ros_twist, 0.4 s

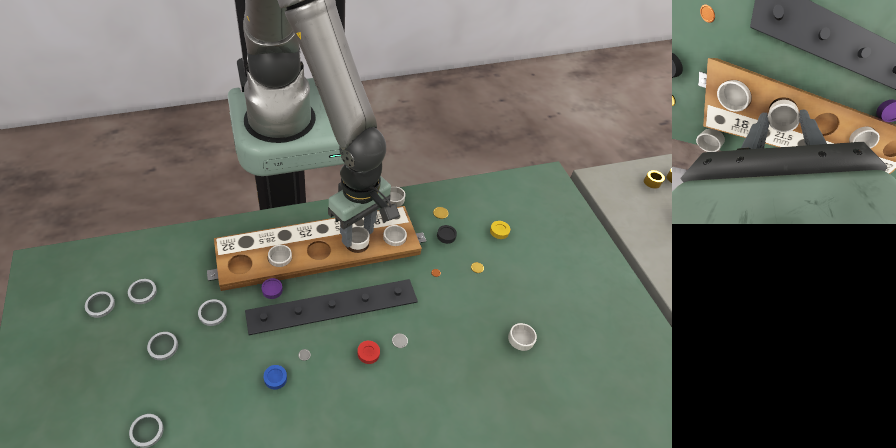R 401 97 56, 0 0 -100, 43 -90 0, 44. Base. Camera 1066 -98 919, -62 14 -77, 22 98 0

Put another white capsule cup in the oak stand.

twist: {linear: {x: -0.001, y: 0.002, z: -0.013}, angular: {x: 0.01, y: 0.01, z: 0.01}}
gripper: {position: 0.034}
cmd_vel: {linear: {x: 0.000, y: 0.000}, angular: {z: 0.000}}
